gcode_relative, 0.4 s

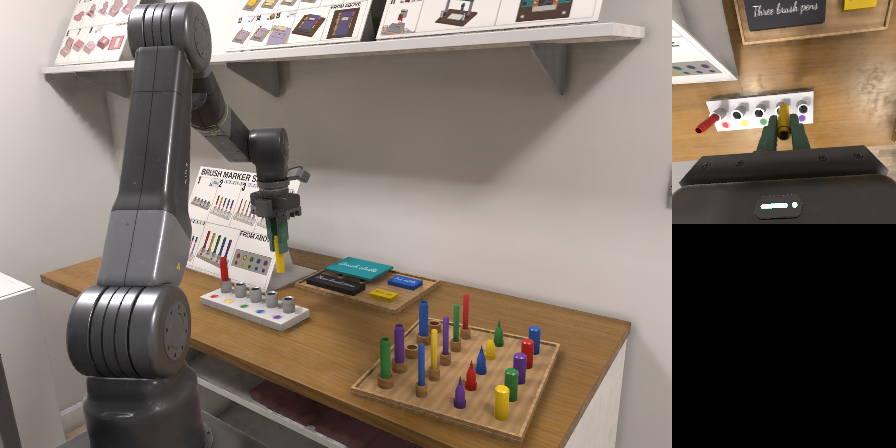R 549 227 157, 0 -1 -100, 0 -100 1, 17. Base. Camera -267 -615 529, 74 61 -27, 63 -78 -4

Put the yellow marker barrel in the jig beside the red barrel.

G91 G1 X-19.3 Y76.6 Z-6.5 A0.0 B0.0 C0.0 S11.3
